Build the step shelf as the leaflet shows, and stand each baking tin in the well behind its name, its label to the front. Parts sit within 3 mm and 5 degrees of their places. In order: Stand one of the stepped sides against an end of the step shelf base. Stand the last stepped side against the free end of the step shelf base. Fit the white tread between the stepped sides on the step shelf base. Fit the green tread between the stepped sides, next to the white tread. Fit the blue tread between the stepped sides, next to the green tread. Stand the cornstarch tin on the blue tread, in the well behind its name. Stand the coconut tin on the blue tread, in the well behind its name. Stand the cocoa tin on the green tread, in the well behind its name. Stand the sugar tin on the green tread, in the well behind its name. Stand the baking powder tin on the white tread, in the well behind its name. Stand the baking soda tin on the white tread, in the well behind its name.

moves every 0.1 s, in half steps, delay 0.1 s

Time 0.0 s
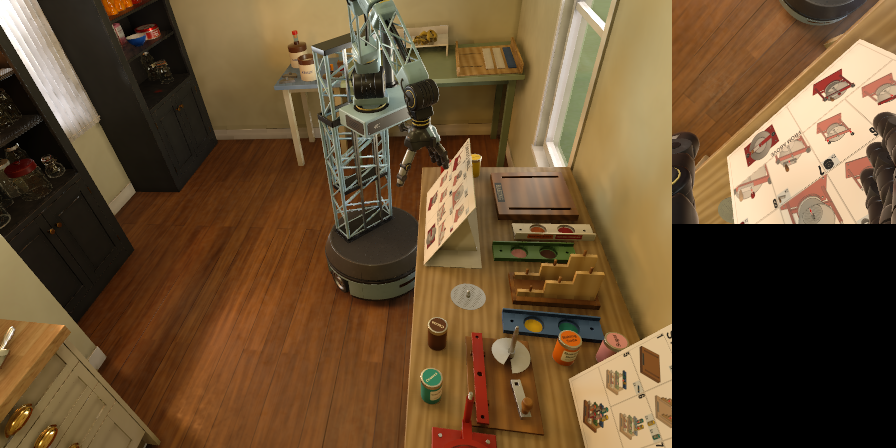C539 R547708562500600500583500555153t500408676i530590678m500590678r470590678e509569647

hold
B499500497
B496500488
B491500475
B486500462
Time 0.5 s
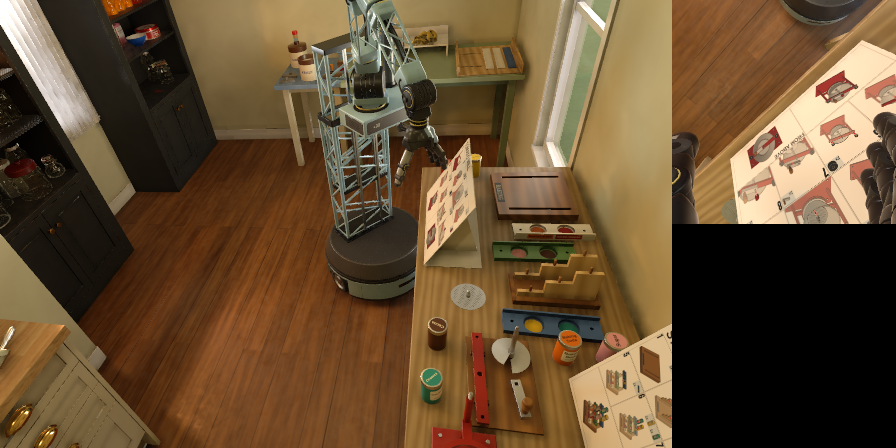C539 R544708562500600500585500553153t500408676i530590678m500590678r470590678e508569647

R494500500 B483501451
B480501441
B476501433
B474502428
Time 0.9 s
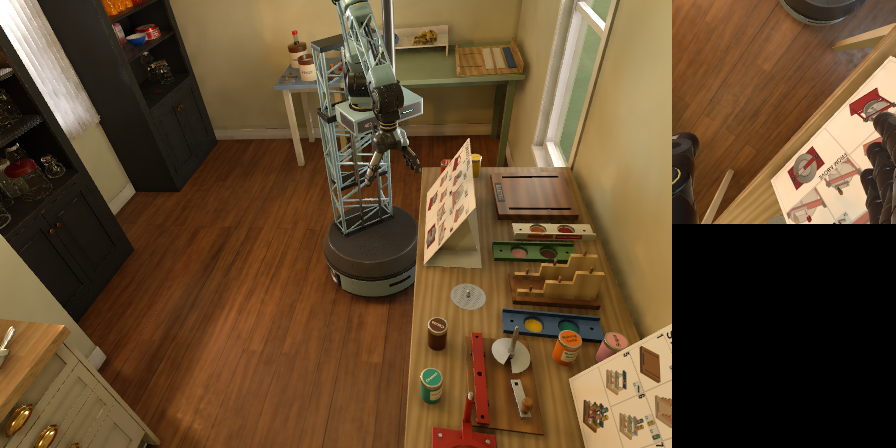C539 R517708564500600500591500541153t500408676i530590678m500590678r470590678e496569652

R499498502 B473502423
B472502422
R500500500 B472502424
B473502426
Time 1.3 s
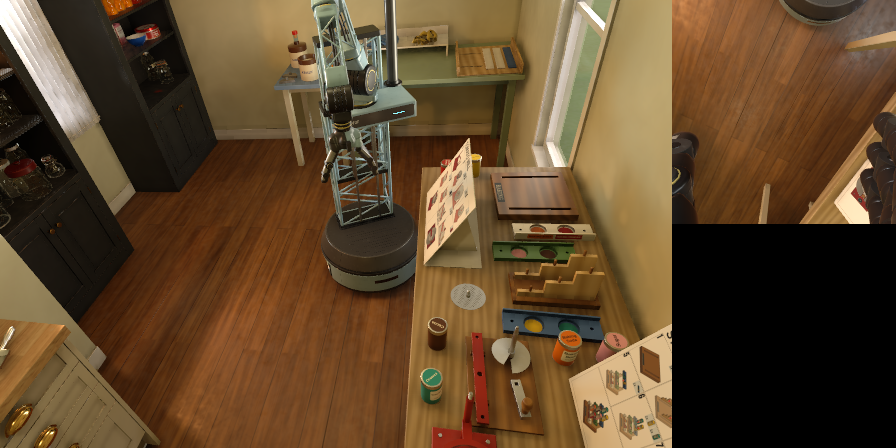C539 R475708577500600500598500518153t500408676i530590678m500590678r470590678e474569669

B475502432
B478501440
B482501449
R504500498 B486501459
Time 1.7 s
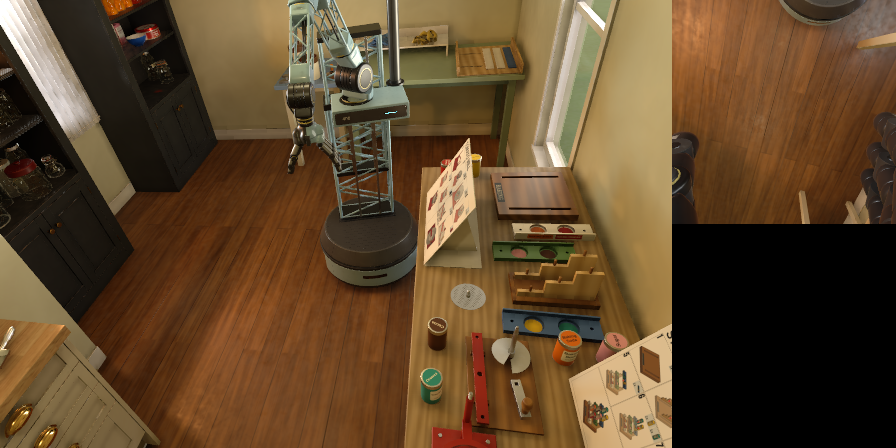C539 R449708590501600500600499502153t500408676i530590678m500590678r470590678e464569680

B489501470
B494500484
B501500491
R503500497 B513500486
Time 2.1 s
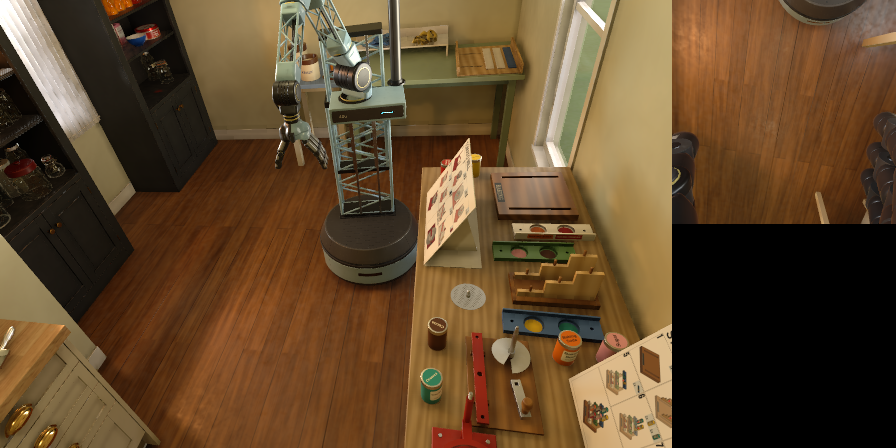C539 R438708598501600500600499495153t500408676i530590678m500590678r470590678e458569688

B526500472
B540499457
R496502499 B551498445
B560497435
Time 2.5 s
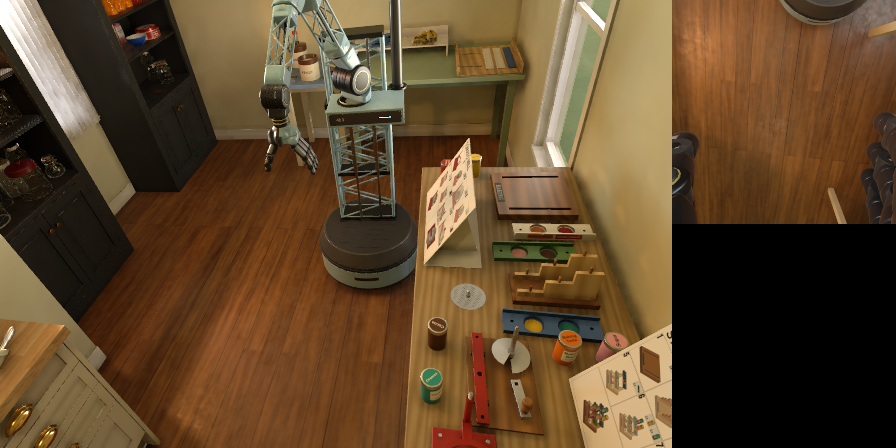C539 R421708590500600500599500484153t500408676i530590678m500590678r470590678e451569678

B565496430
R497500500 B567496429
B565496432
B559497438
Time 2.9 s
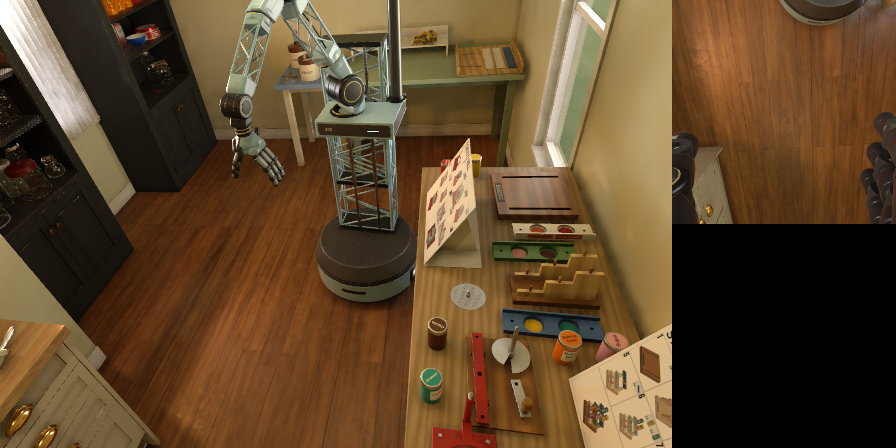C539 R392708582500600500595500467153t500408676i530590678m500590678r470590678e439569665

B551497446
B540498458
R503498500 B526499472
B512499489
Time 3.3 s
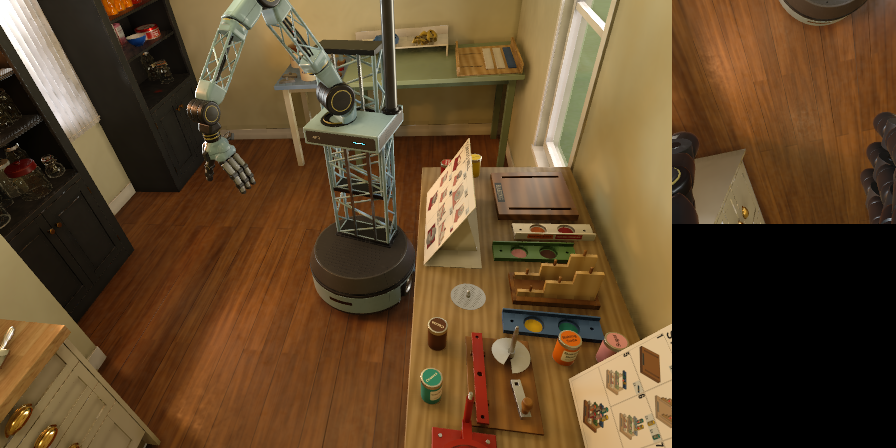C539 R367708579501600500589499454153t500408676i530590678m500590678r470590678e424569654

R507498501 B507500502
B510500514
B518500524
B525500533
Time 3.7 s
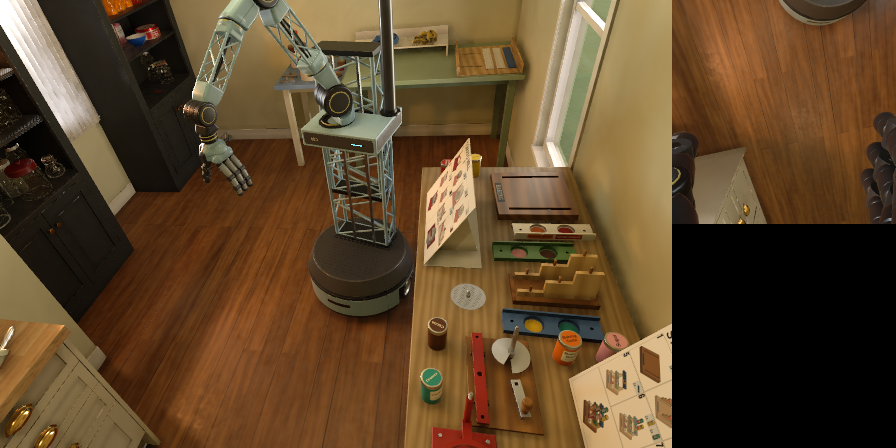C539 R368708572500600500590500456153t500408676i530590678m500590678r470590678e421569648

R501500498 B532501542
B539502551
R501500496 B546502558
R501500496 B552503563
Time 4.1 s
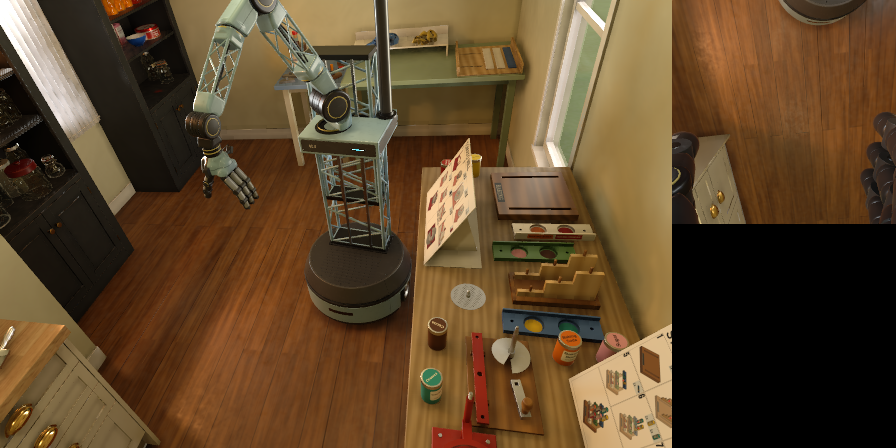C539 R379708544500600500595500469153t500408676i530590678m500590678r470590678e422569626

B557503569
B561504574
B563504578
B565505581
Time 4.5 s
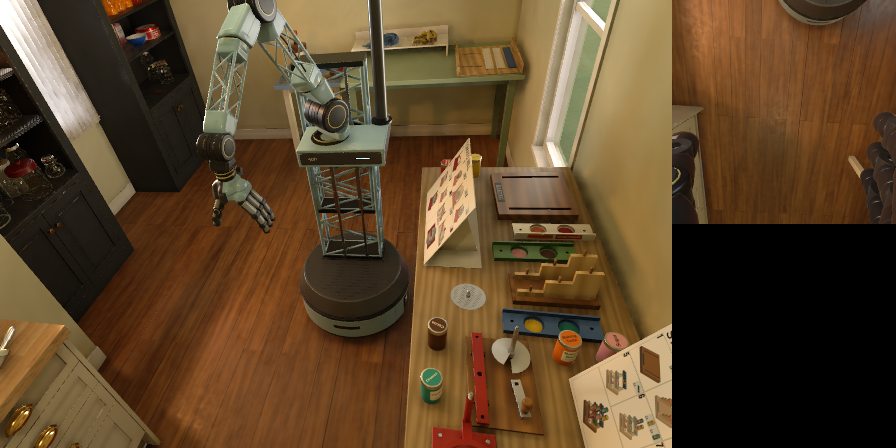C539 R402708504500600500599500489153t500408676i530590678m500590678r470590678e427569593

R503500500 B567505582
B568505583
B567505581
B565505580
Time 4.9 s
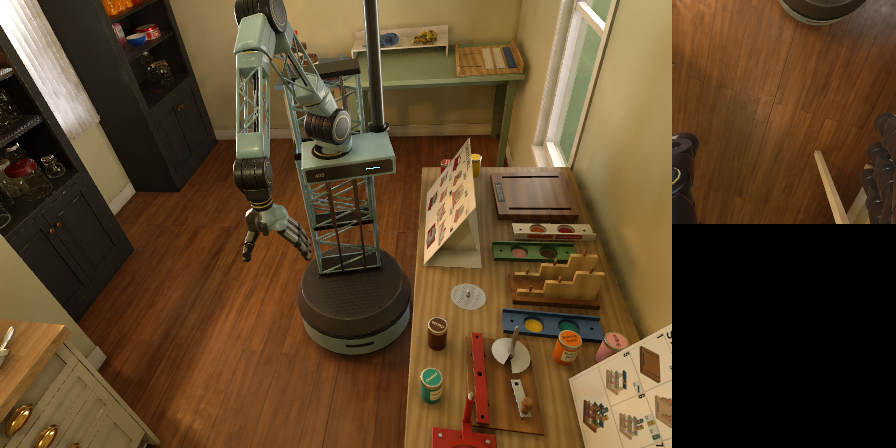C539 R438708466500600500599500512153t500408676i530590678m500590678r470590678e441569558

B563505576
B559504572
B555504566
R497498503 B550503560
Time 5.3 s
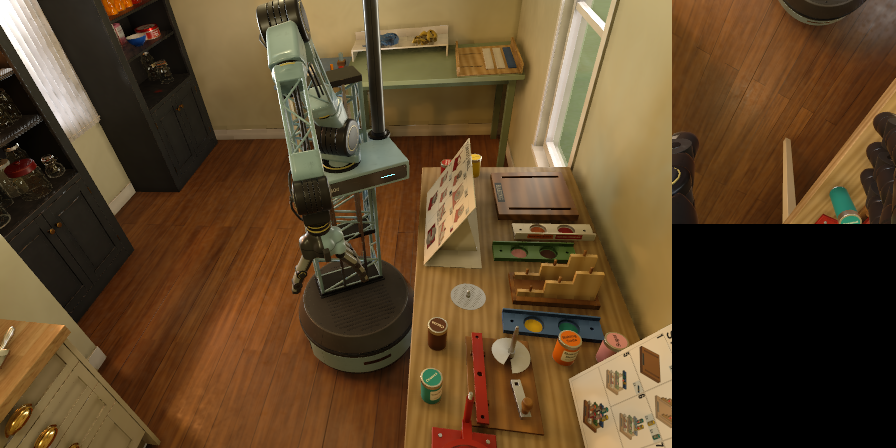C539 R476708439500600500595500532153t500408676i530590678m500590678r470590678e460569531

B544503553
B537502545
B530502537
B523501527
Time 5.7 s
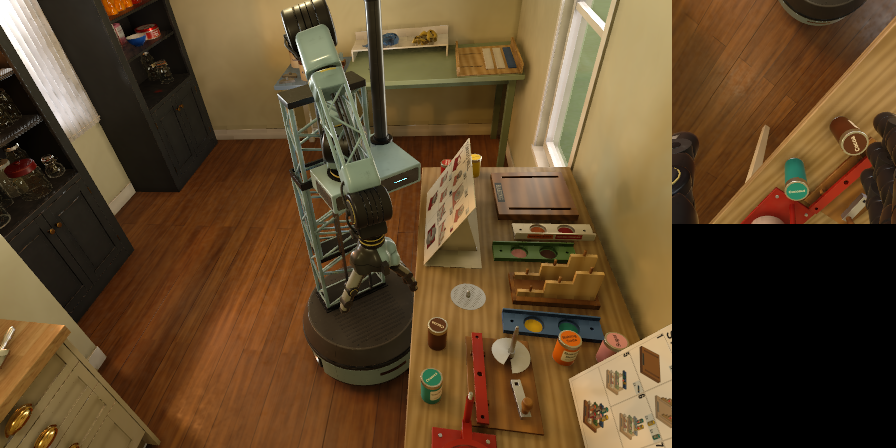C539 R501708428500600500590500544153t500408676i530590678m500590678r470590678e473569518

R497500500 B515501518
R494500500 B508501509
hold
hold
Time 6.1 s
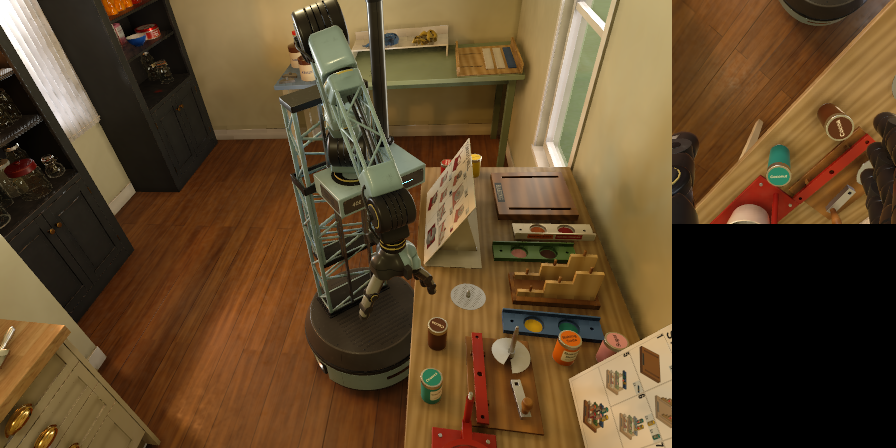C539 R510708424500600500588500547153t500408676i530590678m500590678r470590678e480569511

hold
R518502507500498500500t500501500i500499500m500499500r500499500 B500500500
R538506516500494500500t500504500i500496500m500496500r500496500
R565510526500488500500t500508500i500492500m500492500r500492500
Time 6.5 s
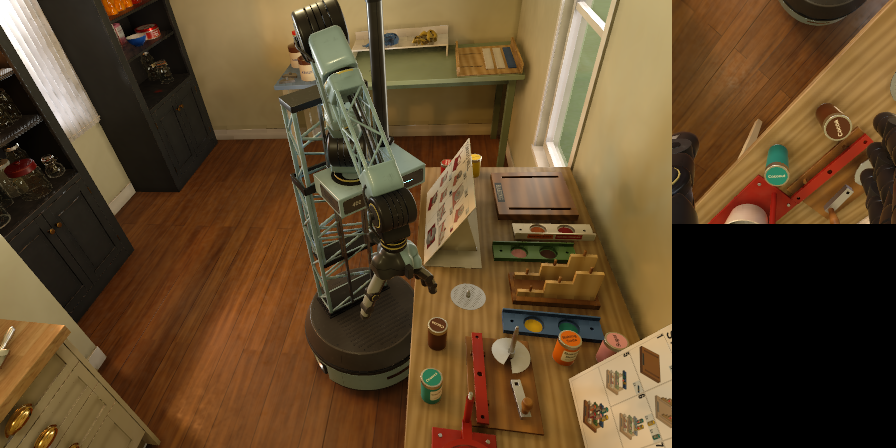C539 R512708425500600500588500548153t500408676i530590678m500590678r470590678e480569511

R585512532500486500500t500510500i500490500m500490500r500490500
R605514543500482500500t500510499i500490499m500490499r500490499
R618514552500478500500t500509499i500490499m500490499r500490499
R624512552500476500500t500507500i500490500m500490500r500490500
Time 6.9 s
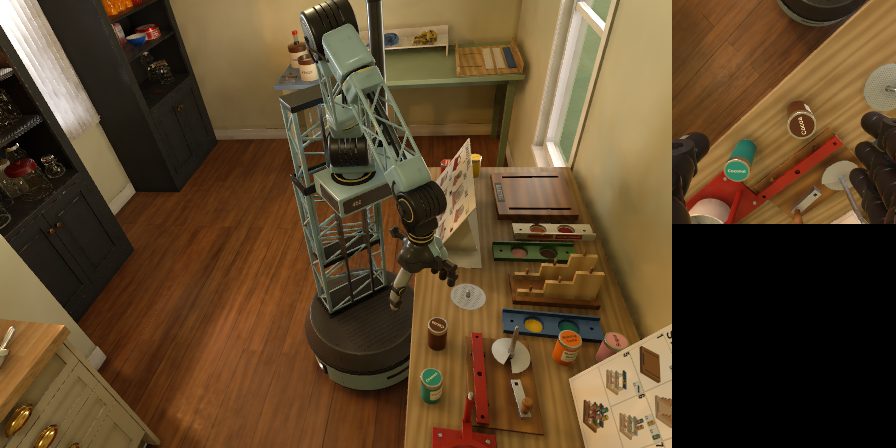C539 R533711433500600500581500559132t500421676i530576678m500576678r470576678e488569511

R621510546500476500500t500507500i500489500m500489500r500489500
R622510545501476498500t500507500i500489500m500489500r500489500
R624508552501476498500t500507500i500488500m500488500r500488500
R624506554500474497500t500508500i500488500m500488500r500488500
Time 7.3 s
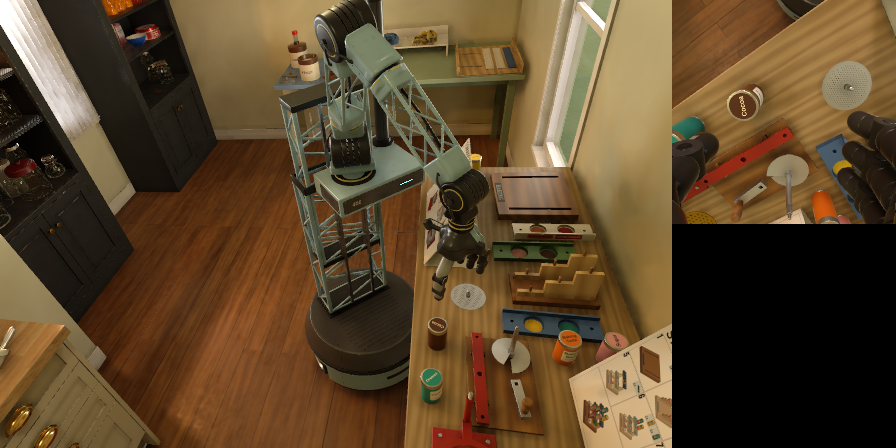C539 R558713443500600500570500572111t500428676i530563678m500563678r470563678e497571508

R625504553498474499500t500508499i500488500m500488500r500488500
R625506547500474500500t500509499i500488500m500488500r500488500
R626510543501474498500t500510500i500488500m500488500r500488500
R626510546501474498500t500510500i500488500m500488500r500488500
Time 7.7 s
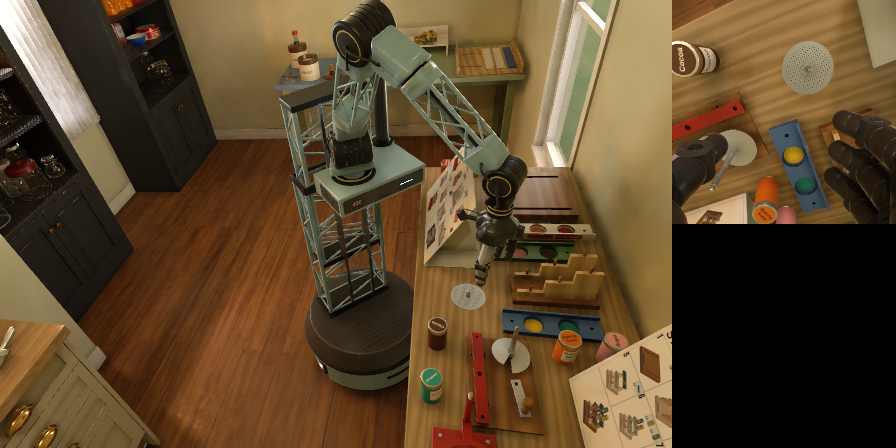C539 R580715452499600500557500582091t500436676i530550678m500550678r470550678e505573506

R624506549500474497500t500511500i500488500m500488500r500488500
R624508552498474499500t500511500i500488500m500488500r500488500
R624512549498476499500t500510500i500488500m500488500r500488500
R625514547501476498500t500511500i500489500m500489500r500489500
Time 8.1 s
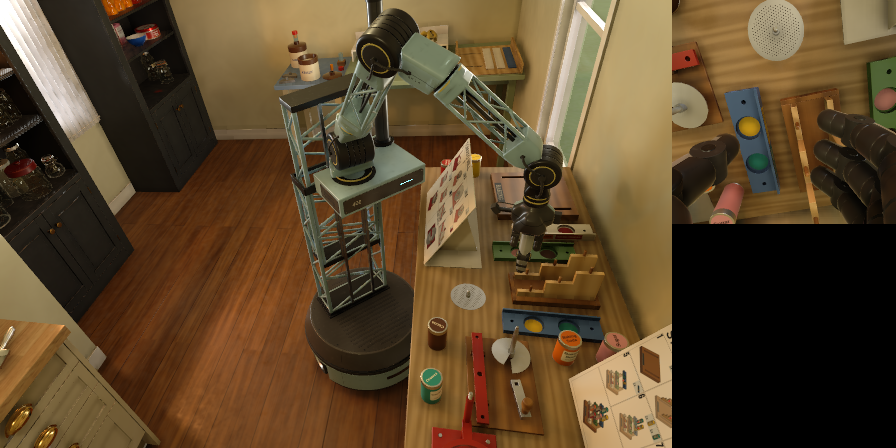C539 R605716462500600500541500591066t500448676i530537678m500537678r470537678e518579501

R624512549501476498500t500511500i500495500m500495500r500495500
R624512552500478497500t500512500i500496500m500496500r500496500
R621516552498480499500t500512500
R594532540498484499500t500512500
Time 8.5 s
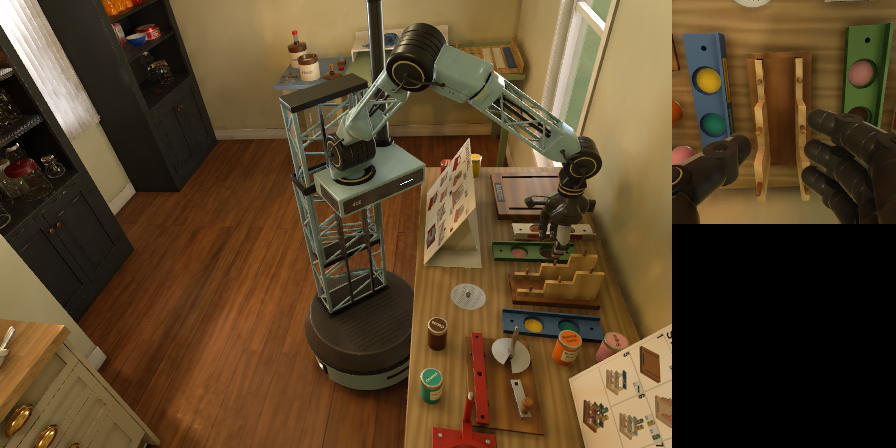C539 R631719472500600501526499597046t500459676i530529678m500529678r470529678e534588498

R559548523498488499500t500503500i500498500m500498500r500498500
R525546508t500508498i500495499m500495499r500495499
R508532499t500502500i500500501m500500501r500500501
R500516497t500503500i500499500m500499500r500499500
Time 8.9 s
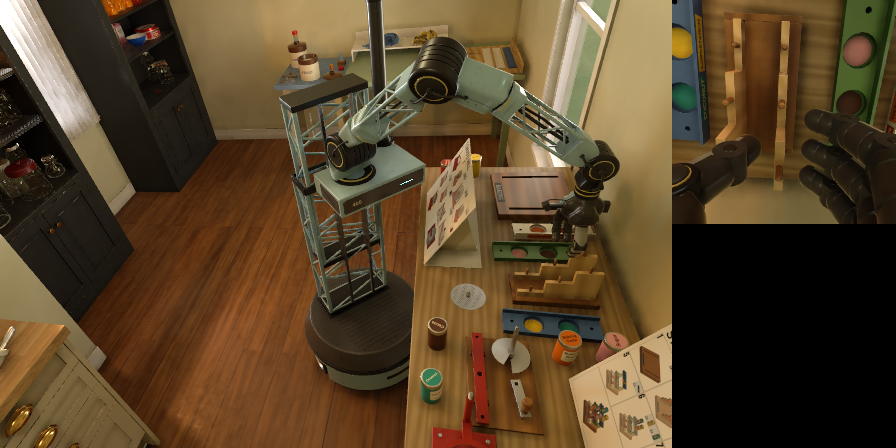C539 R642727476500600500519500598035t500468675i530525678m500525678r470525678e546596496

R498506499i500502500m500502500r500502500
hold
Rt500501500
hold
R498506499
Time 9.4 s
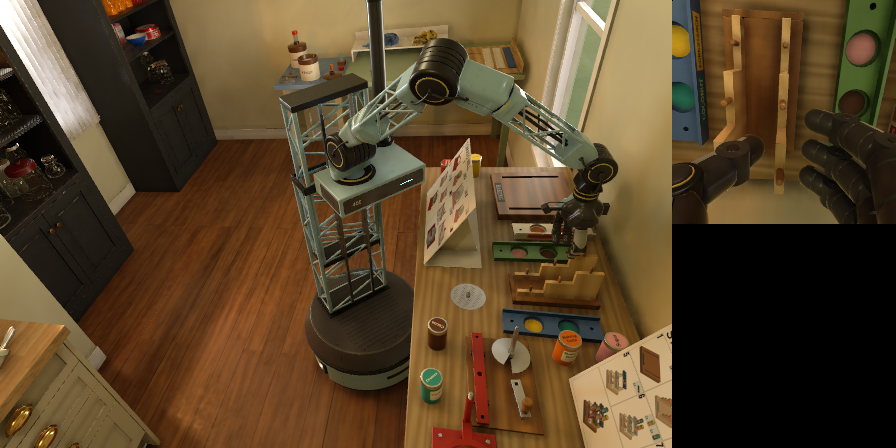C539 R642729476500600500519500598034t500470676i530527678m500527678r470527678e546597496

R494518498
R488534498
R486546498500498500500
R487554500
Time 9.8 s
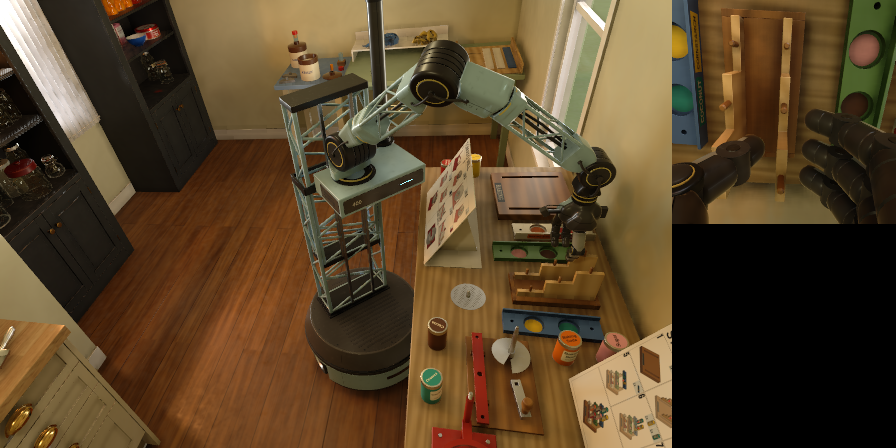C539 R641732475500600500519500598034t500470676i530527678m500527678r470527678e547598495

R493560499
R498560499
R500554497
R501540496501500498500
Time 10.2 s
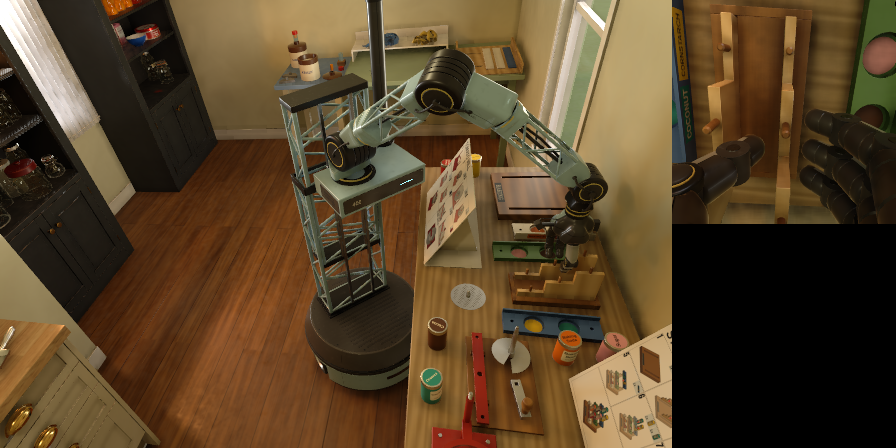C539 R640745475500600500518500598034t500470676i530527678m500527678r470527678e551604491

R500528497
R501514498
R500506500
hold
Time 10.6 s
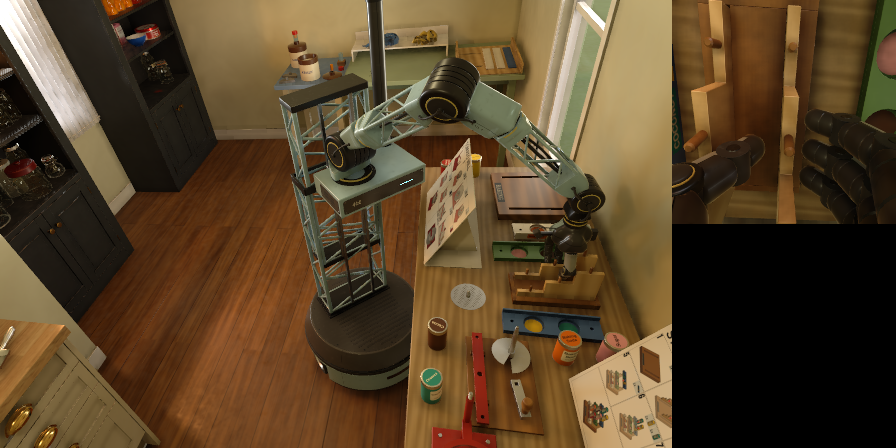C539 R640750475501600501518499598034t500470676i530527678m500527678r470527678e552607490

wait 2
Rt500501500i500499500m500499500r500499500
R500498500t500505500i500496500m500496500r500496500
hold
Ri500496500m500496500r500496500
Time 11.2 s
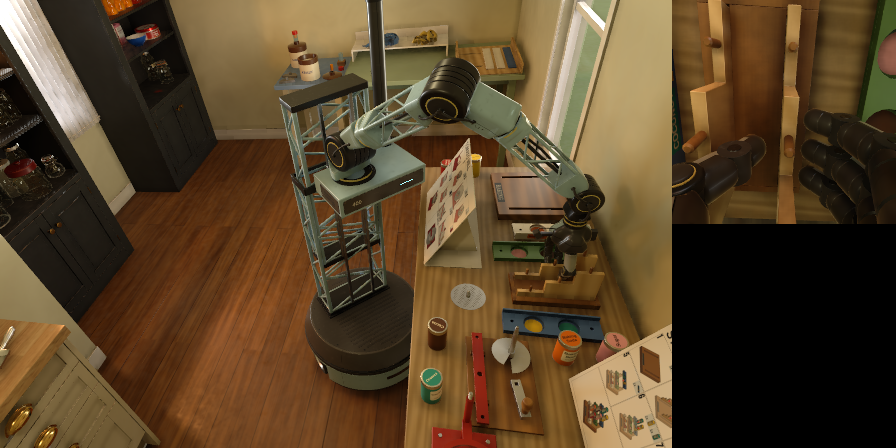C539 R640750475501600501518499598028t500473676i530524678m500524678r470524678e552607490

Rt500505500i500496500m500496500r500496500
Ri500496500m500496500r500496500
Rt500504500i500496500m500496500r500496500
Rt500504500i500496500m500496500r500496500
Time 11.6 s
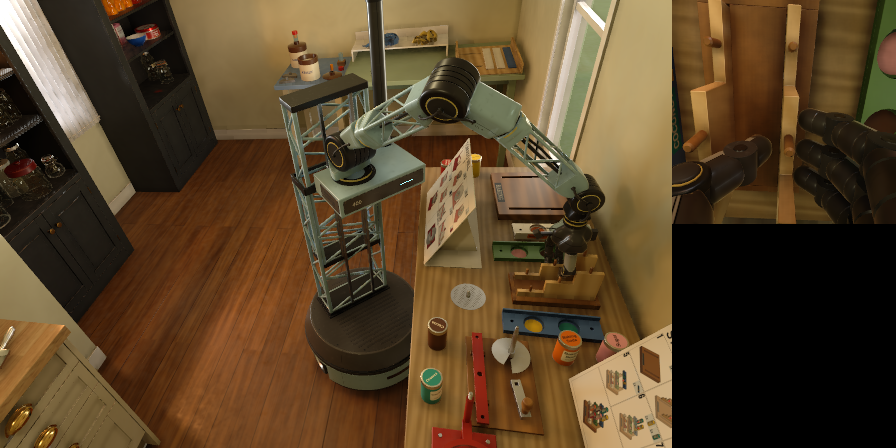C539 R640750475501600501518499598021t500477676i530521678m500521678r470521678e552607490

Rt500504500i500496500m500496500r500496500
Rt500504500i500496500m500496500r500496500
Rt500504500i500496500m500496500r500496500
R500498500t500504500i500496500m500496500r500496500
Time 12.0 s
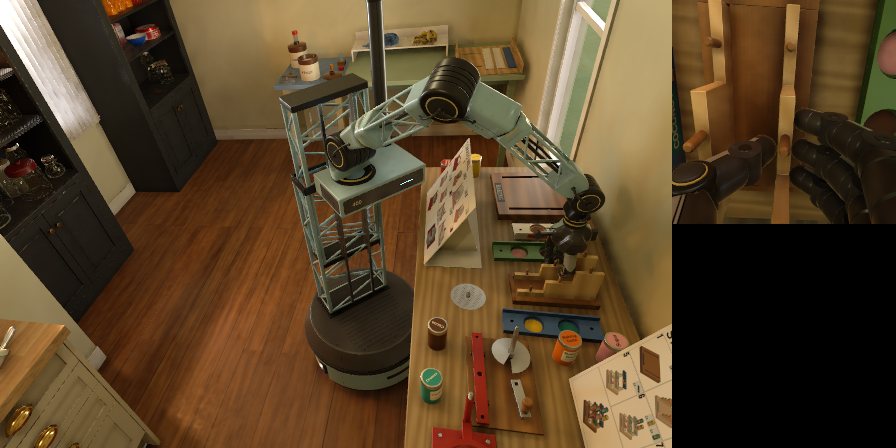C539 R640750475501600501518499598012t500481676i530516678m500516678r470516678e552607490

R502492501t500503499i500499500m500499500r500499500
R502484501t500510495i500496498m500496498r500496498
R502468501t500517491i500492496m500492496r500492496
R502452501t500515493
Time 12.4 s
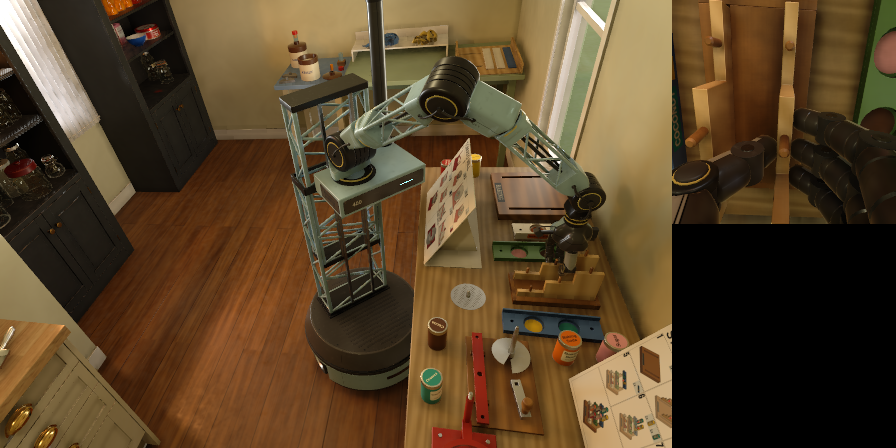C539 R640747475501600501518499598008t500484675i530515678m500515678r470515677e551605491

R502434501t500515494i500491497m500492497r500492497
R500426500t500516494i500491497m500491497r500491497
R500432500t500516493m500490497r500490497
R499446502
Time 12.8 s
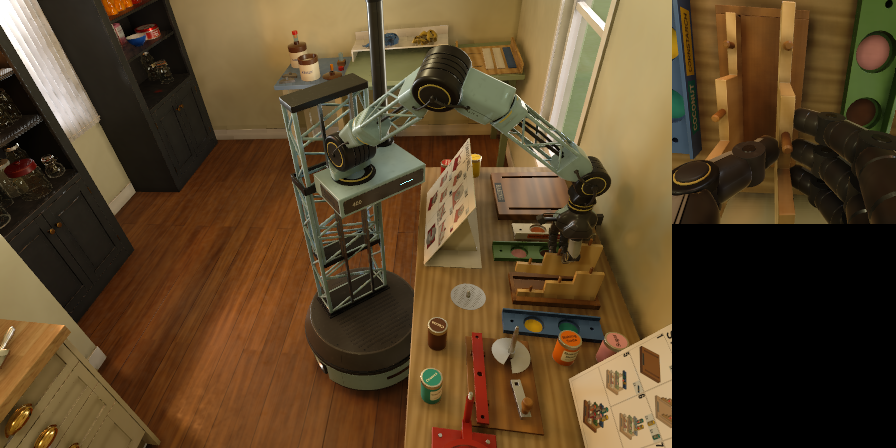C539 R640734475501600500518499598007t500485675i530514677m500514677r470514678e546599494

R500470503
Rt500515494m500491497r500491497
R500500500
Rt500513494i500492497m500492496r500492496
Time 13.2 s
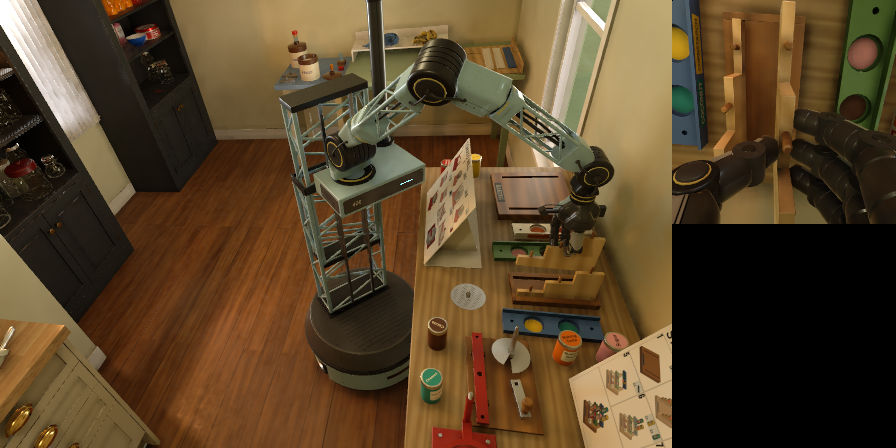C539 R640730475501600501518499598007t500484675i530514677m500514678r470514678e545597495

Rm500492497r500492497
R500490506t500512495i500493498m500493497r500493497
R501476514
R508466538
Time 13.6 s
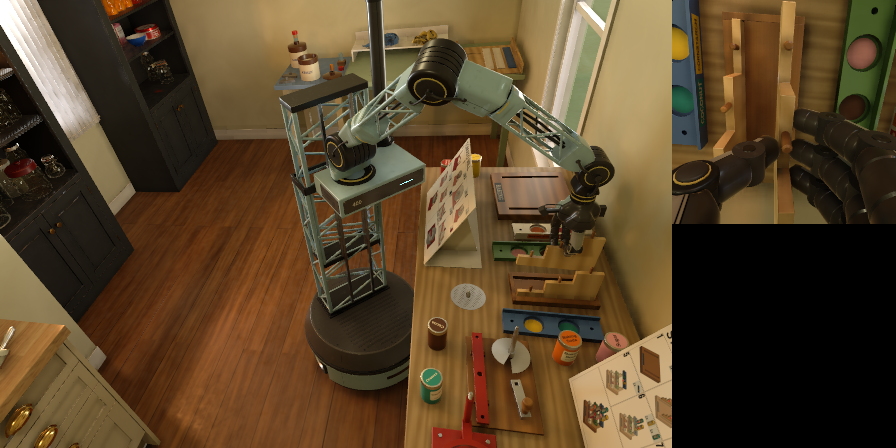C539 R641729477501600501518499598007t500484675i530514678m500514678r470514678e545596496

R516470571497500500500
R525482604
R527490630497498500500i500493497
R527492640497498500500
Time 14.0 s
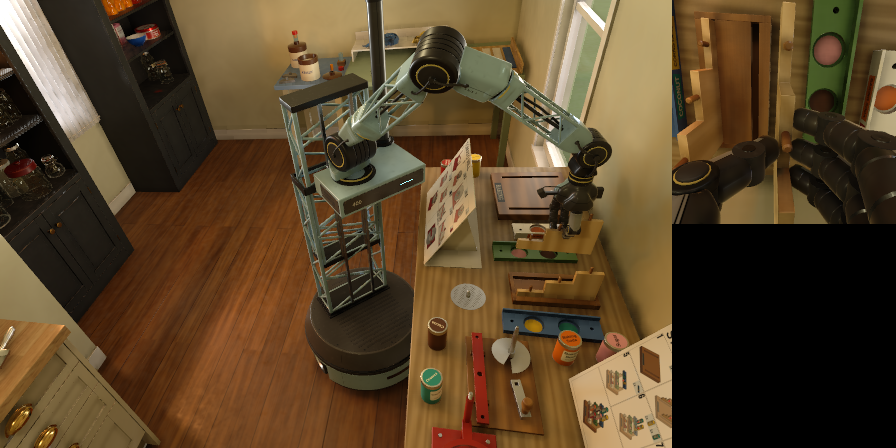C539 R644725492501600499518500598007t500484675i530514678m500514678r470514678e547592502

R527494645497500500500e534484562
R530494645497500500500e535488561
R530494642497500500500e537490562
R528492638497498500500e537494565
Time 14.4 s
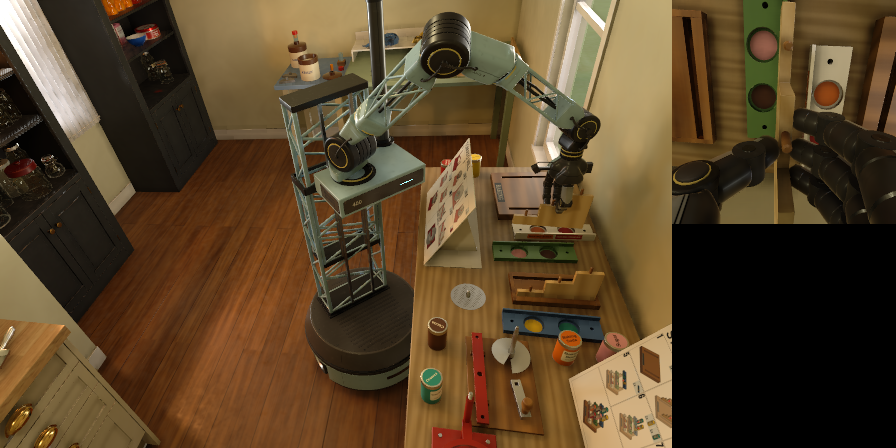C539 R650724521501600497518503598007t500484675i530514678m500514678r470514678e553589515

R528494635497498500500e537498562
R526498634496498499500e538502563
R526498634
R526498637498500499500
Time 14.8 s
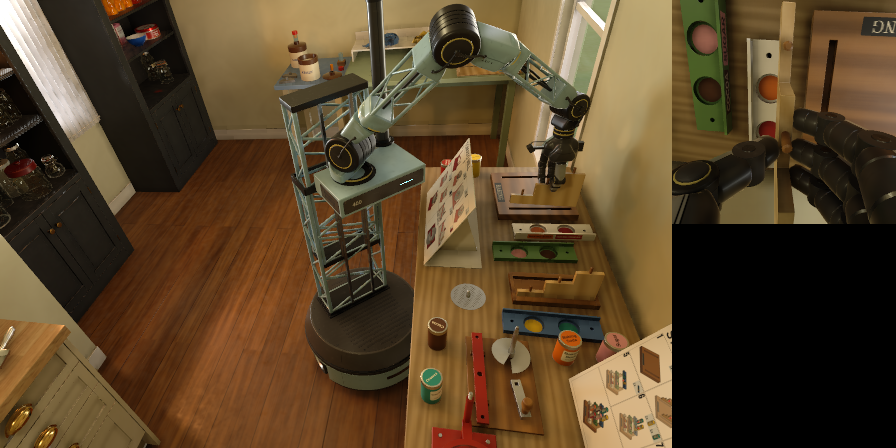C539 R656723552501600494517506598007t500484675i530514678m500514678r470514678e563588531

R528496638498500499500
R526498637496500499500
R526498637
R528498638496498499500
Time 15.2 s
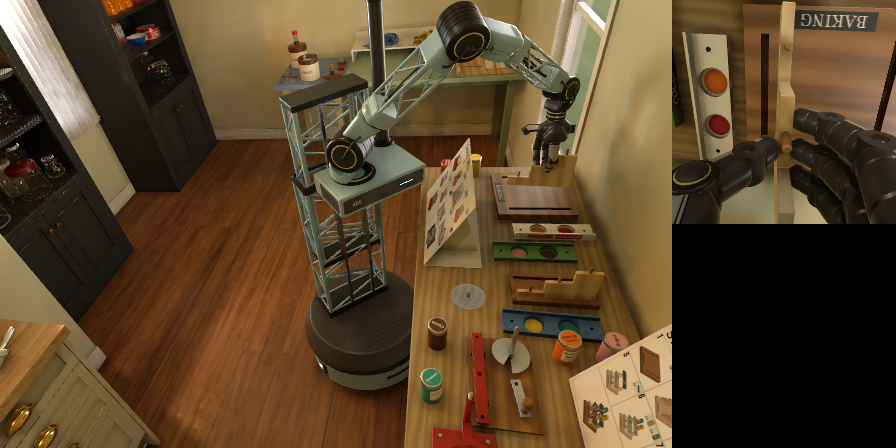C539 R662723579501600491517508598007t500484675i530514678m500514678r470514678e572591545

R531498638
R529514634
R526540621498500499500
R520562595
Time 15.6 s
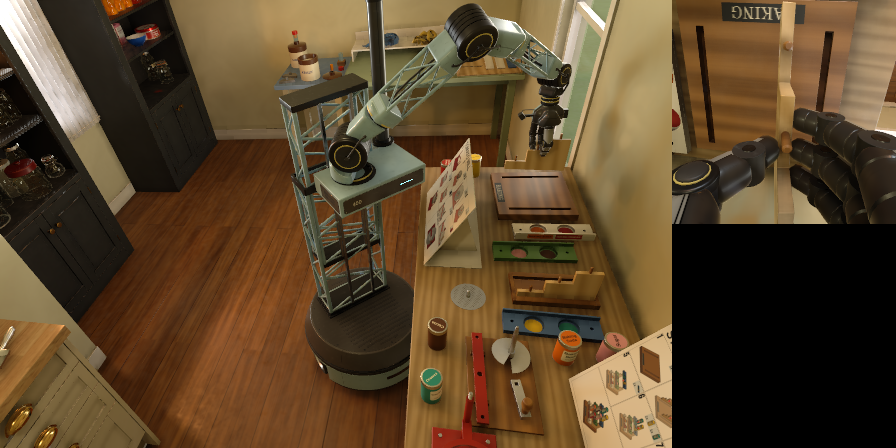C539 R668724603501599490516510598007t500484675i530514678m500514678r470514678e579596557

R514570558
R506560524500498497500
R500542503
R500522497
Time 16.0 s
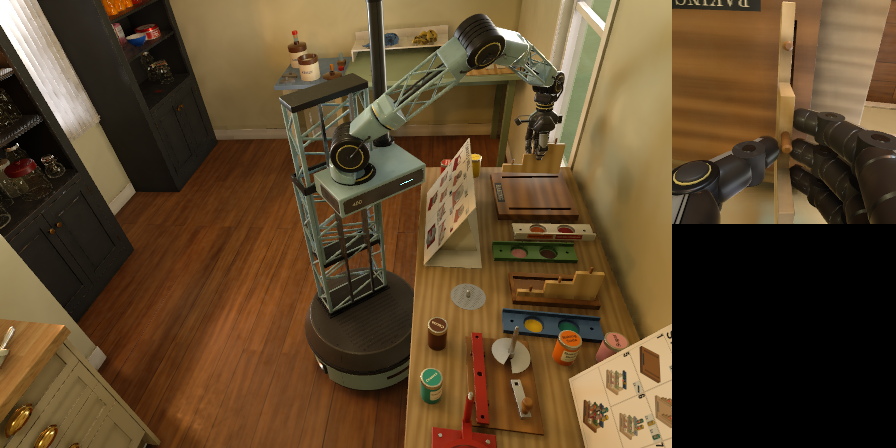C539 R670737614501599489516511598007t500484675i530514678m500514678r470514678e588606566

R498510496
hold
R498498499
hold
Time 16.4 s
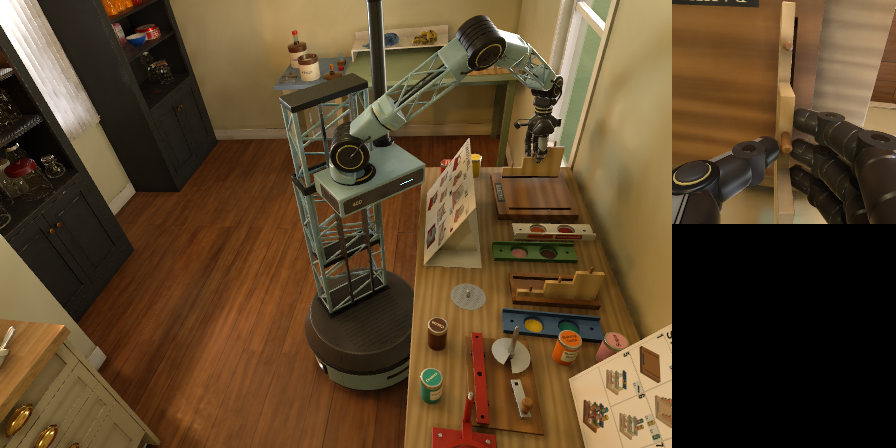C539 R670740614502599489516511598007t500484675i530514678m500514678r470514678e589607567

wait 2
R498498499
hold
R498498499499502502500
hold
R500498500500500500500
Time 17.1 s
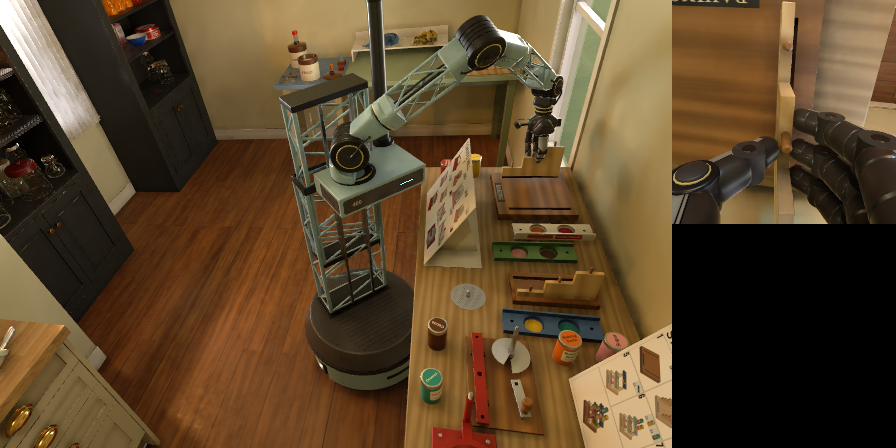C539 R670739614501599488517511598007t500484675i530514678m500514678r470514678e589607567

hold
hold
R500498503499500502500
R502500504
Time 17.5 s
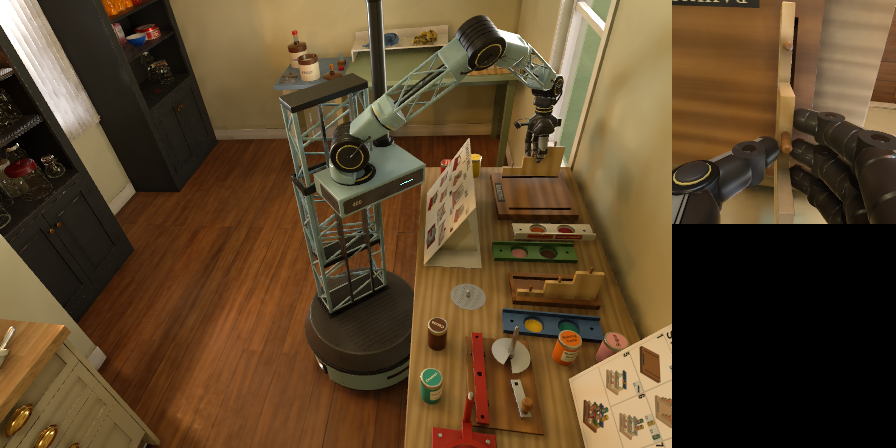C539 R670739614501599489516511598007t500484675i530514678m500514678r470514678e589607567

R502506504497500500500
R500510500
R500510500
R499508502
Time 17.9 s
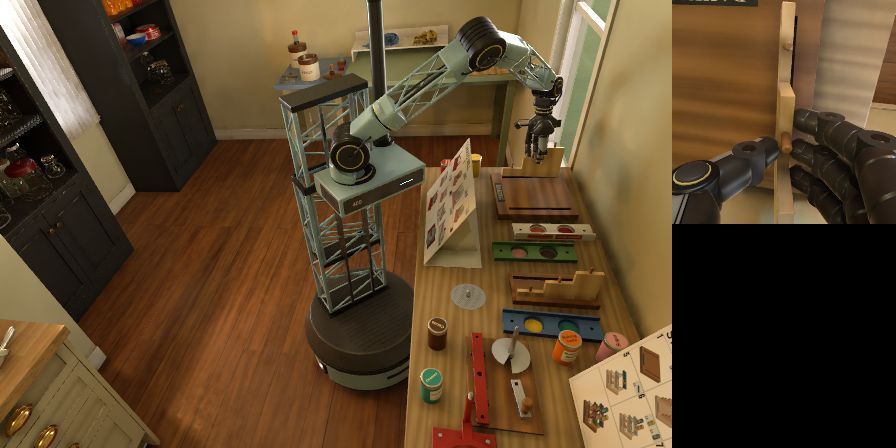C539 R670741614501599487516513598007t500484675i530514678m500514678r470514678e590609568

R499504504
R500502506
R502502507
R503502505502500501500
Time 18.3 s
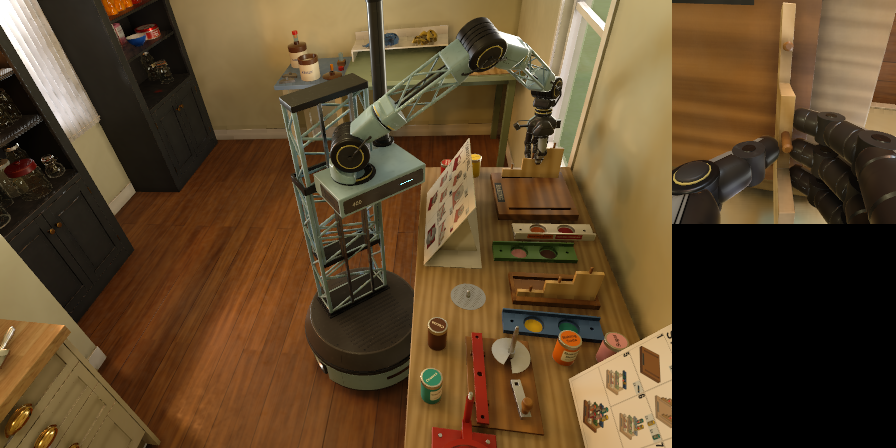C539 R671742615501599487516513598007t500484675i530514678m500514678r470514678e590609569

R503502503504500501500
R503502497508500499500
R500502487515500497500
R500500479521500497500
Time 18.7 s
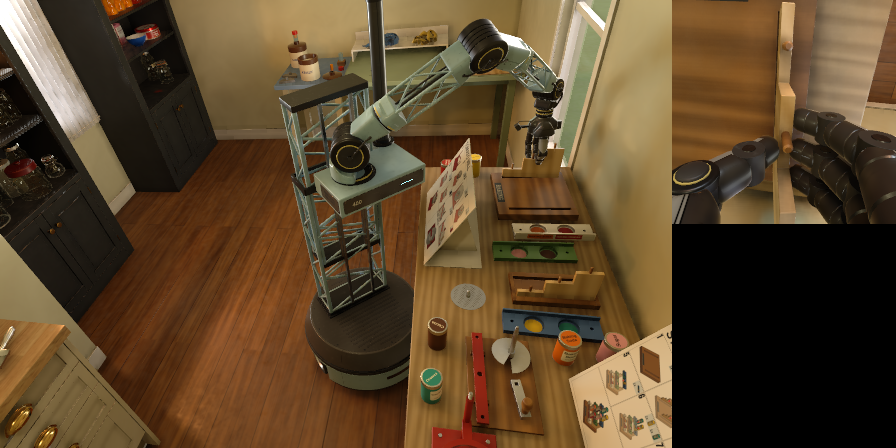C539 R671743615501600493516507598007t500484675i530514678m500514678r470514678e590610565

R502502476522500495500
R503502481520500498500
R505504488513500497500
R504504493507500498500
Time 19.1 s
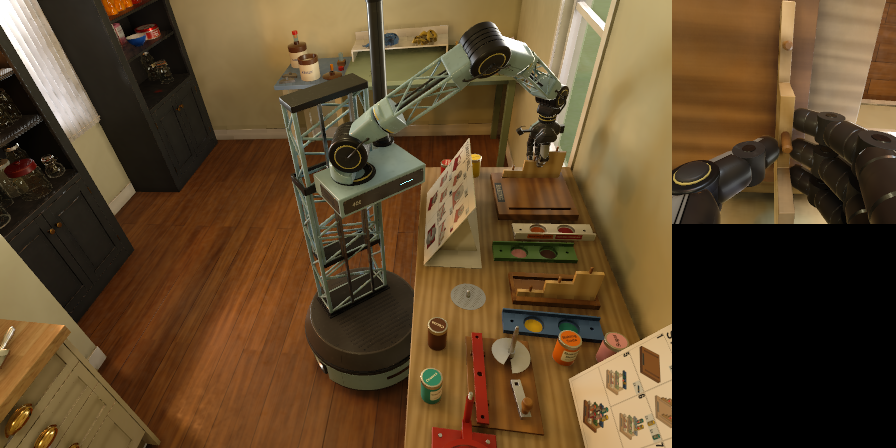C539 R672743612503600505516494599007t500484675i530514677m500514678r470514678e589609555

R500508497503500497500
R494510500500500494500i500493497r500492496
R492512501499500492500
R492512501499500492500
